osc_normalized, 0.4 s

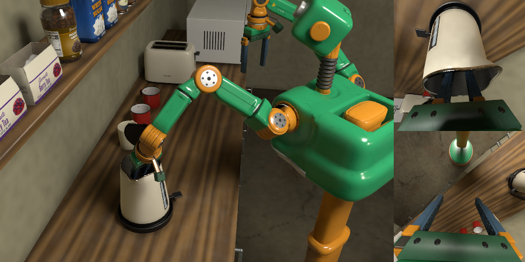R 330 6 386, 0 0 -100, 0 100 0, 80. L 309 484 166, 48 0 -88, 0 100 0, 25. Camera -464 846 903, 66 -50 -57, -60 -80 0

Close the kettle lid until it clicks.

[0.000, 0.000, 0.000, 0.000, 0.000, 0.000, -1.00, -0.045, -0.003, 0.334, 0.003, -0.018, 0.015, 0.38]
